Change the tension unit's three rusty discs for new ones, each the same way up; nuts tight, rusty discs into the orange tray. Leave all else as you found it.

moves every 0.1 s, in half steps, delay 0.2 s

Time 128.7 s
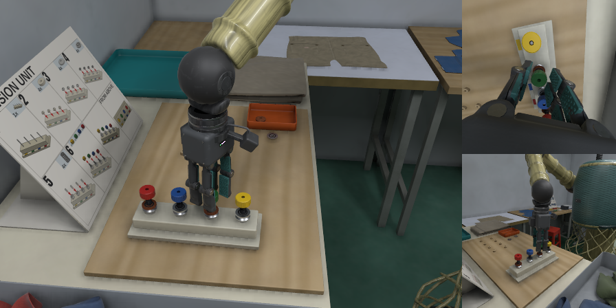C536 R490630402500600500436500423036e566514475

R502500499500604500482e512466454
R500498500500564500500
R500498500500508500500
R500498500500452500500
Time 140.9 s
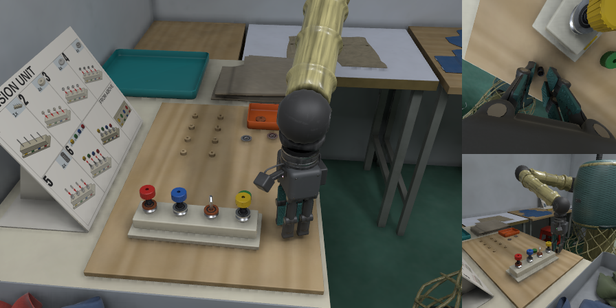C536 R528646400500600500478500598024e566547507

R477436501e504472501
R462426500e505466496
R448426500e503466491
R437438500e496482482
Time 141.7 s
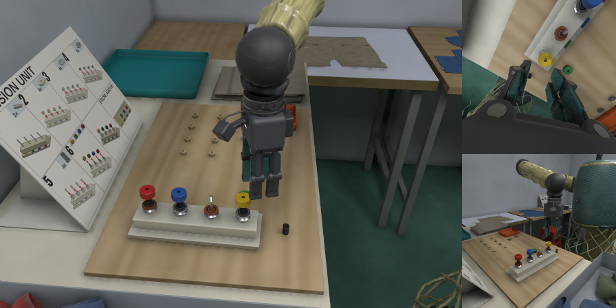C536 R509622401500600500478500598040e567537504

R432512505e486518471
R451520504e488520477
R471520501e491518484
R487518498
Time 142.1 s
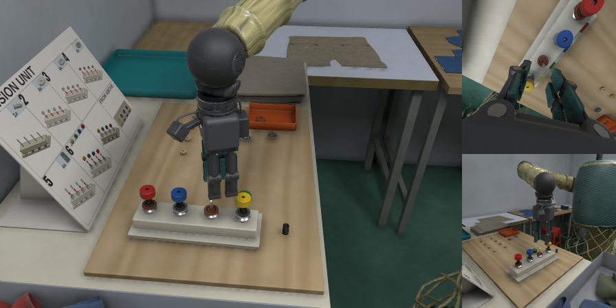C536 R493624402501600500478500598040e563541497

hold
R500504500
hold
hold
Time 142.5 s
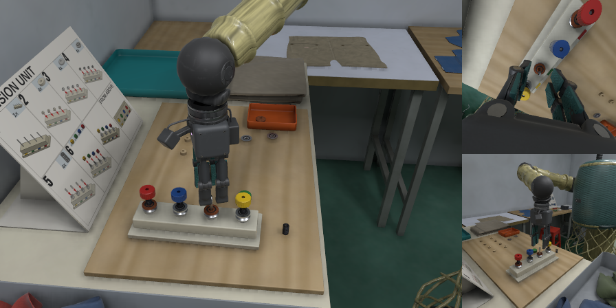C536 R490627402500600500478500598040e562544495

R498516501
R498532501
R498544501e494528496
R498544501e494528496
R500534500e497520499
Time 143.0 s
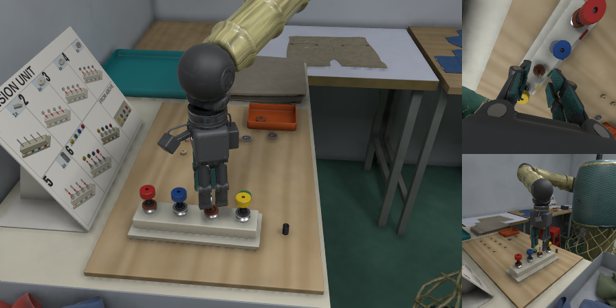C536 R490630402500600500478500598040e562545495

R499522498
hold
R500502500
R502500499500500500478
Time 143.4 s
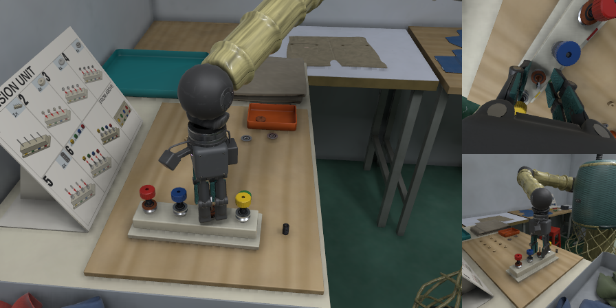C536 R489638402500600500478500598040e561550494

hold
hold
R500500500
hold
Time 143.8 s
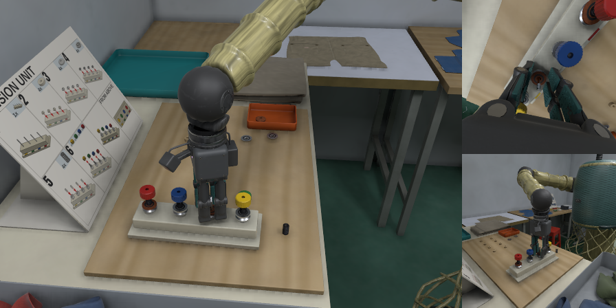C536 R489638402500600500478500598025e561550494

hold
R500488500500500500504
R499474498
R502456499e503478503
R502444499e503474503
R500444500e506470504
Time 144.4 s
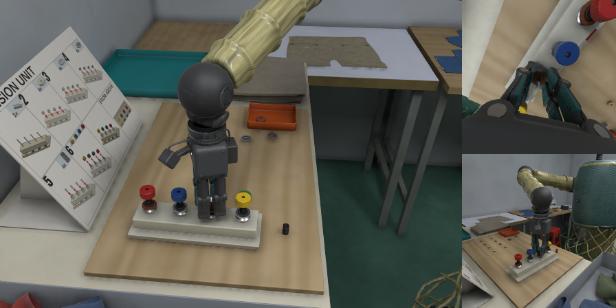C536 R489636402500600500478500598025e561548494

R503454503e506474506
R511464520500502500500e512478523
R516472541500506500500e518480541
R529488568500508500500e528484567
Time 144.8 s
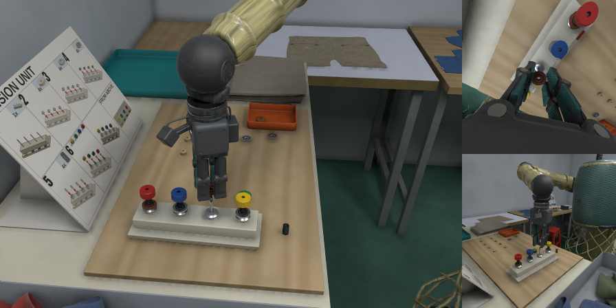C536 R490625402500600500478500598025e563543495

R539508588500508500500e536494585
R543516599499508498500e543498593
R544518601499510498500e546500590
R544520601501510497500e550500587
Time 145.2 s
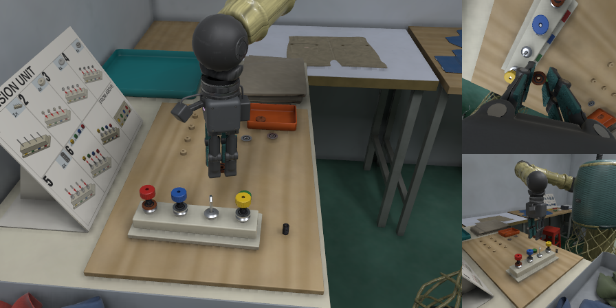C536 R496622416499600500483500599025e568539509

R544522603501508497500e553502586
R543520606500508500500e557504584
R544520608500510500500e564504584
R544518601501510497500e563502576
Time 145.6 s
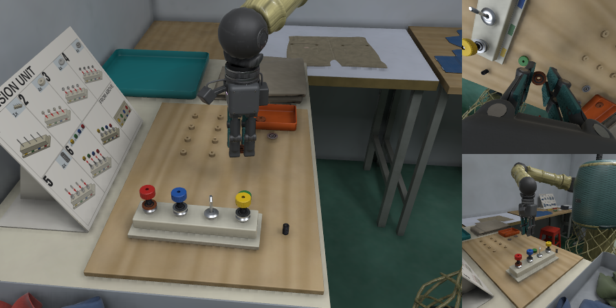C536 R505626438500600500490500599025e579539528

R545518599501508497500e563502570
R544518601502508499500e570504572
R543518606500510500500e573504569
R545516605499510498500e577508567
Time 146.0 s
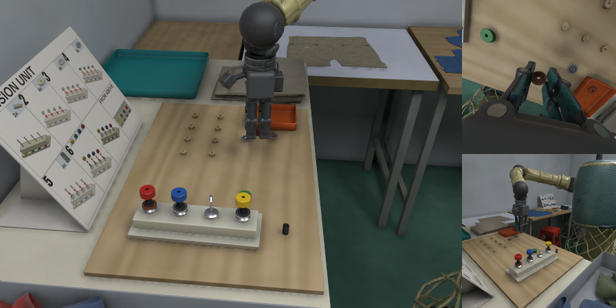C536 R515631460500600500497500600025e593540545

R544516601499508498500e577506561
R543516598502508499500e575508555
R542516589502508499500e571508548
R538518576502508499500e559510538
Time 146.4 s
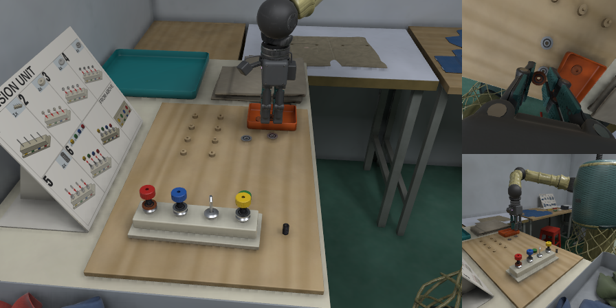C536 R524635483500600499504501600025e610542560

R528520560500506500500e547510529
R515520539e526508515
R507518521e511510507
R501510508502502499500
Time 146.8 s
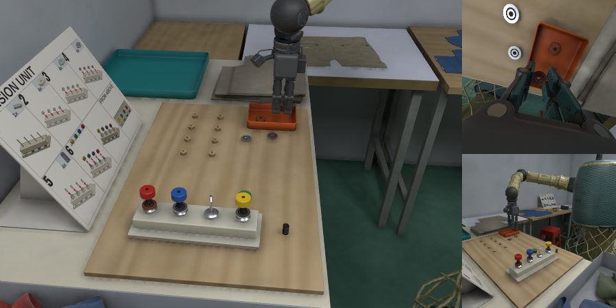C536 R532638500499600500509501600025e624544569

hold
hold
hold
hold
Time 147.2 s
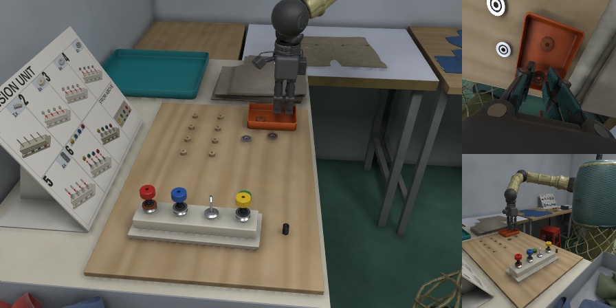C536 R533641503500600500510500599025e625545570

hold
R499498498
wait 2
R499500498
hold
R501502497
R502510499
R502520499
R502526499
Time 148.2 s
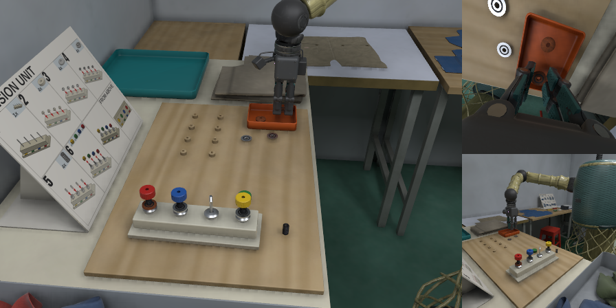C536 R533641503500600500510500599025e625545570

R502528499
R500524500e496518499
R500516500
hold
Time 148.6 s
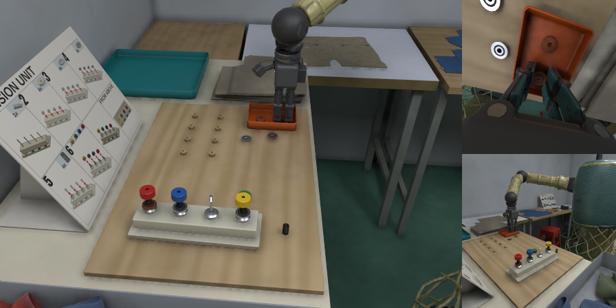C536 R533647503500600500510500599025e624547570

R502500499500500500514
R501500497500500500509
R499500498
hold
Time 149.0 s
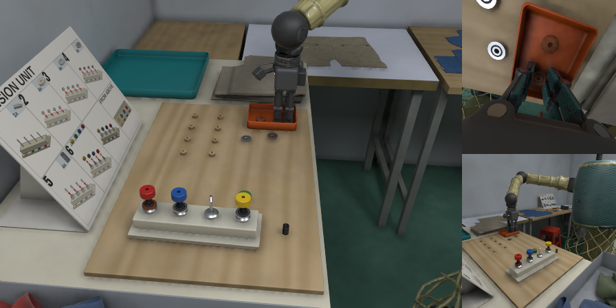C536 R533648503500600500510500599032e624548570

hold
hold
R500490500
R500480500
R500470500
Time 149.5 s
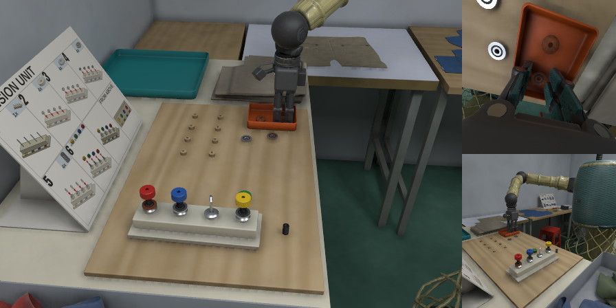C536 R533648503500600500510500599034e624549570

R498466501500504500506
R496470495500524500500e502488499
R493474485500548500500e492492494
R484480470500572500500e476486485
